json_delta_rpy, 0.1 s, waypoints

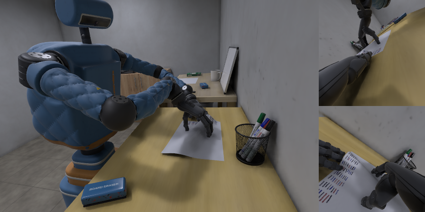R 567 -25 766, -1 0 -100, 99 -17 -1, 80, tips 20 11 124, 29 106 123, 6 108 125, -18 107 121. L 555 161 707, 16 -32 -93, -41 84 -36, 28, tips 58 -103 74, 33 -143 97, 6 -153 102, -22 -144 97. Camera 615 -683 1100, -27 91 -32, 96 26 -9

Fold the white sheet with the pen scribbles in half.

{"right": {"position": {"x": -3.7, "y": 0.0, "z": -8.0}, "rotation": {"roll": -0.1, "pitch": 0.7, "yaw": 0.4}, "grip": 0.93, "thumb": {"thumb_x": -1.1, "thumb_y": -8.6, "thumb_z": -0.4}, "index": {"index_x": 0.0, "index_y": -0.2, "index_z": 0.1}, "middle": {"middle_x": 0.0, "middle_y": -3.9, "middle_z": 1.2}, "ring": {"ring_x": 0.0, "ring_y": -0.1, "ring_z": 0.0}}, "left": {"position": {"x": 0.3, "y": -0.1, "z": -0.1}, "thumb": {"thumb_x": -0.2, "thumb_y": -0.1, "thumb_z": 0.0}, "index": {"index_x": 0.1, "index_y": -0.1, "index_z": -0.1}, "middle": {"middle_x": 0.0, "middle_y": 0.3, "middle_z": 0.1}, "ring": {"ring_x": 0.0, "ring_y": 0.5, "ring_z": 0.5}}}
